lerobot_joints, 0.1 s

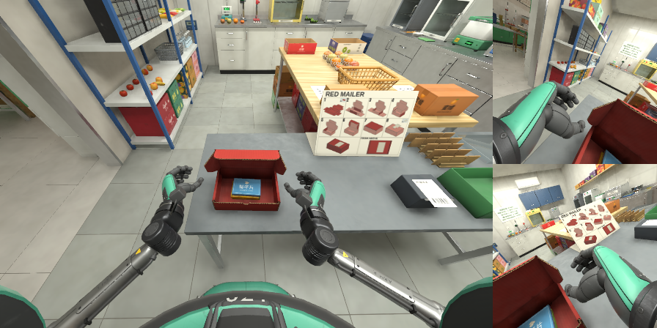R joints -6 47 -42 134 -47 -70 143, 417 -157 159, 78 39 -50, 53 -83 19, 36, tips 15 21 124, 21 73 125, 4 73 125, -13 73 122, -28 75 109. L joints -16 38 -26 132 -46 -52 134, 440 166 163, 76 -44 -47, -58 -78 -21, 37, tips 15 -21 124, 21 -73 125, 4 -73 125, -13 -73 122, -28 -75 109. Torso joints 313. Base. Head -1 45. Camera 107 -1 587, 67 -1 -74, -1 -100 0
{"right_j1.pos": -5.9, "right_j2.pos": 46.6, "right_j3.pos": -42.0, "right_j4.pos": 133.7, "right_j5.pos": -46.5, "right_j6.pos": -69.5, "right_j7.pos": 143.4, "right_grip.pos": 38, "right_thumb_x.pos": 15.1, "right_thumb_y.pos": 21.3, "right_thumb_z.pos": 124.2, "right_index_x.pos": 21.4, "right_index_y.pos": 72.8, "right_index_z.pos": 125.2, "right_middle_x.pos": 3.6, "right_middle_y.pos": 72.8, "right_middle_z.pos": 125.4, "right_ring_x.pos": -12.5, "right_ring_y.pos": 73.0, "right_ring_z.pos": 121.6, "right_little_x.pos": -27.7, "right_little_y.pos": 74.9, "right_little_z.pos": 109.1, "left_j1.pos": -15.6, "left_j2.pos": 37.5, "left_j3.pos": -26.3, "left_j4.pos": 131.6, "left_j5.pos": -45.6, "left_j6.pos": -52.5, "left_j7.pos": 133.8, "left_grip.pos": 38, "left_thumb_x.pos": 15.2, "left_thumb_y.pos": -21.2, "left_thumb_z.pos": 124.3, "left_index_x.pos": 21.2, "left_index_y.pos": -72.6, "left_index_z.pos": 125.2, "left_middle_x.pos": 4.2, "left_middle_y.pos": -72.9, "left_middle_z.pos": 125.3, "left_ring_x.pos": -12.9, "left_ring_y.pos": -72.9, "left_ring_z.pos": 121.5, "left_little_x.pos": -28.0, "left_little_y.pos": -75.3, "left_little_z.pos": 109.2, "t1.pos": 312.6, "forward.pos": 0.0, "left.pos": 0.0, "turn_left.pos": 0.0, "pan.pos": -0.7, "tilt.pos": 44.6}

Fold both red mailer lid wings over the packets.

{"right_j1.pos": -0.7, "right_j2.pos": 43.4, "right_j3.pos": -42.5, "right_j4.pos": 131.1, "right_j5.pos": -41.5, "right_j6.pos": -69.9, "right_j7.pos": 139.1, "right_grip.pos": 38, "right_thumb_x.pos": 15.2, "right_thumb_y.pos": 21.0, "right_thumb_z.pos": 124.3, "right_index_x.pos": 21.4, "right_index_y.pos": 72.8, "right_index_z.pos": 125.2, "right_middle_x.pos": 3.5, "right_middle_y.pos": 72.9, "right_middle_z.pos": 125.5, "right_ring_x.pos": -12.5, "right_ring_y.pos": 72.9, "right_ring_z.pos": 121.6, "right_little_x.pos": -27.8, "right_little_y.pos": 74.7, "right_little_z.pos": 109.1, "left_j1.pos": -9.1, "left_j2.pos": 34.7, "left_j3.pos": -29.5, "left_j4.pos": 129.2, "left_j5.pos": -40.7, "left_j6.pos": -55.5, "left_j7.pos": 128.6, "left_grip.pos": 38, "left_thumb_x.pos": 15.4, "left_thumb_y.pos": -20.9, "left_thumb_z.pos": 124.3, "left_index_x.pos": 21.2, "left_index_y.pos": -73.1, "left_index_z.pos": 125.2, "left_middle_x.pos": 4.2, "left_middle_y.pos": -73.1, "left_middle_z.pos": 125.3, "left_ring_x.pos": -13.0, "left_ring_y.pos": -72.9, "left_ring_z.pos": 121.5, "left_little_x.pos": -28.0, "left_little_y.pos": -75.1, "left_little_z.pos": 109.2, "t1.pos": 313.4, "forward.pos": 0.0, "left.pos": 0.0, "turn_left.pos": 0.0, "pan.pos": -0.7, "tilt.pos": 44.6}
